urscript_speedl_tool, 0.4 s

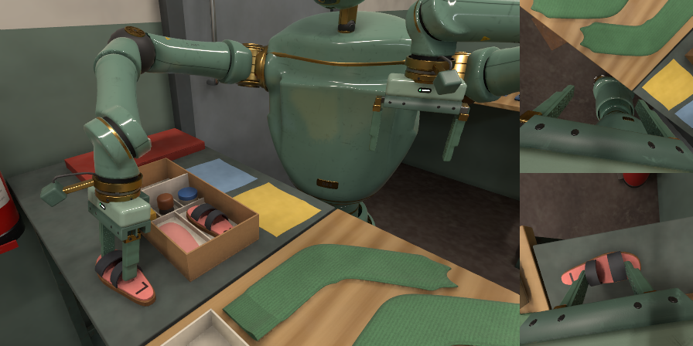R -233 382 405, -14 98 -16, -74 0 67, 63. L 263 231 525, 0 100 0, -93 0 36, 110. Base. Camera 414, 0 47 88, 100 0 0

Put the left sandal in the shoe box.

speedl(in_tool([0.007, -0.003, -0.052, 0.00, 0.00, 0.00]), a=5) # right
rq_move(123) # right
speedl(in_tool([0.000, 0.000, 0.000, 0.00, 0.00, 0.00]), a=5) # left
rq_move(0) # left
set_base([0.000, 0.000, 0.000])
